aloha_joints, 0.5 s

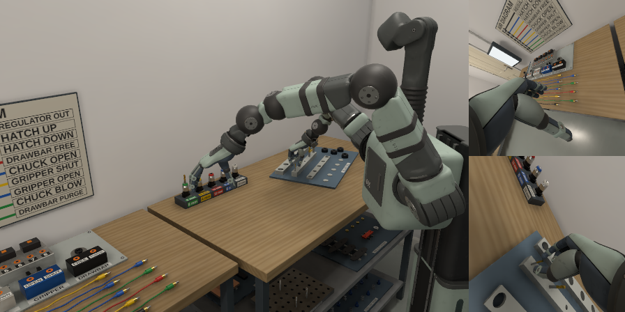R joints 135 46 -82 97 -66 6 -35, 247 -639 928, 0 0 -100, 92 -39 0, 10, tips 13 24 105, 13 55 106, 5 37 62, -8 34 55. L joints 153 1 31 91 32 -26 0, 570 72 1155, 0 0 -100, -100 0 0, 81, tips 13 10 103, 18 -89 104, 3 -89 105, -11 -90 102. Torso joints 741. Base. Camera 508 998 1579, 1 -94 -35, -100 0 -3
[2.676, 0.014, 0.548, 1.584, 0.550, -0.448, -0.006, 1.00, 0.013, 0.010, 0.103, 0.018, -0.089, 0.104, 0.003, -0.089, 0.105, -0.011, -0.090, 0.102, 2.360, 0.805, -1.429, 1.692, -1.144, 0.096, -0.610, 0.12, 0.013, 0.024, 0.105, 0.013, 0.055, 0.106, 0.005, 0.037, 0.062, -0.008, 0.034, 0.055, 0.741, 0.000, 0.000, 0.000]

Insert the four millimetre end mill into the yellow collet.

[2.675, 0.014, 0.548, 1.585, 0.550, -0.448, -0.006, 1.00, 0.013, 0.010, 0.103, 0.018, -0.089, 0.104, 0.003, -0.089, 0.105, -0.011, -0.090, 0.102, 2.359, 0.803, -1.424, 1.689, -1.139, 0.096, -0.604, 0.11, 0.012, 0.024, 0.104, 0.013, 0.055, 0.106, 0.005, 0.037, 0.062, -0.008, 0.034, 0.055, 0.741, 0.000, 0.000, 0.000]
